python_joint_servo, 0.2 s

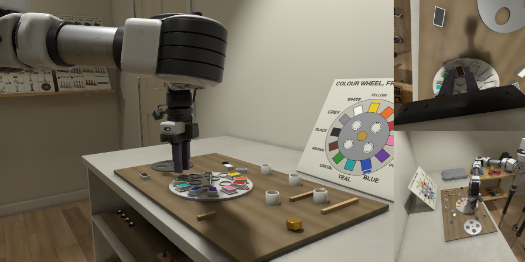R joints 51 84 -99 125 80 -86 -48, 622 79 56, 1 0 -100, 85 53 0, 24. Torso joints 652. Base. Camera 285 -664 273, 45 88 -15, 89 -46 -3
arm.servo_j([0.894, 1.470, -1.729, 2.179, 1.392, -1.501, -0.831])
arm.gripper.move(0.024)
torso.move(0.652)
base.move(0.000, 0.000, 0.000)

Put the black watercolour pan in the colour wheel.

arm.servo_j([0.797, 1.434, -1.710, 2.250, 1.373, -1.553, -0.402])
arm.gripper.move(0.030)
